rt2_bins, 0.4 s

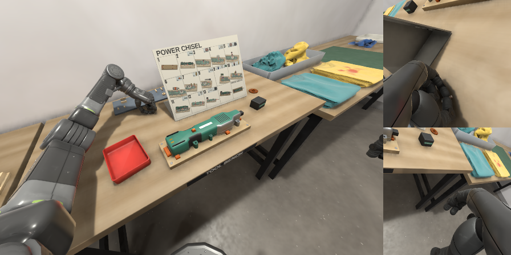R 392 -255 151, 0 0 -100, 100 2 0, 68, tips 15 5 124, 24 88 125, 6 88 125, -10 40 66, -21 39 59. L 587 434 -4, 0 0 -100, -30 95 0, 0, tips 17 -39 106, 19 -53 107, 7 -43 72, -10 -40 64, -21 -39 58. Base. Head 20 33. Camera 173 31 387, 67 29 -69, 34 -94 -7

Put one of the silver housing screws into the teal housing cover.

0 128 128 128 128 128 128 73 128 128 128 128 128 128 128 128 128 128 128 128 128 128 128 129 128 140 128 128 128 254 128 128 128 129 129 127 128 128 126 128 128 125 128 128 126 128 128 128 128 128
